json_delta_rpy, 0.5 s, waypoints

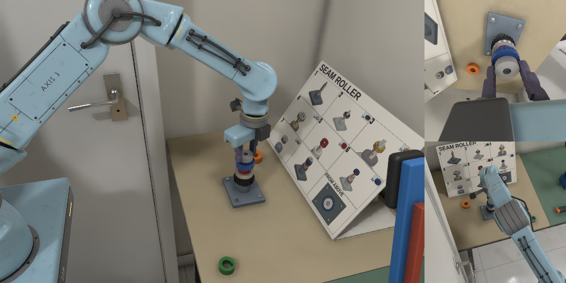R 646 131 134, 0 0 -100, -91 -41 0, 37. Base. Camera 384 -504 668, 20 78 -60, 97 -24 0

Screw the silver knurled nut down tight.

{"arm": {"position": {"x": 2.4, "y": -7.2, "z": 1.0}, "rotation": {"roll": 0.0, "pitch": 0.0, "yaw": -22.0}, "grip": 0.00}, "base": {"forward": 0.0, "left": -0.1, "turn_left": 0.0}}
